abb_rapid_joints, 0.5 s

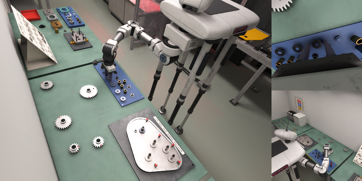R joints 83 95 -84 124 -83 93 -137, 611 -140 19, -1 -1 -100, -2 -100 1, 46. Torso joints 575. Base. Camera 1008 650 832, -44 -53 -72, -84 53 13
MoveAbsJ [82.7,94.7,-83.6,123.8,-82.6,93.2,-137.4], vmax, fine, tool0;
g_MoveTo 45.9;
Set_torso [575.1];
Set_base [0.0,0.0,0.0];

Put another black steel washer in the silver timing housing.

g_MoveTo 0.3;
Set_base [-0.1,-0.2,0.0];
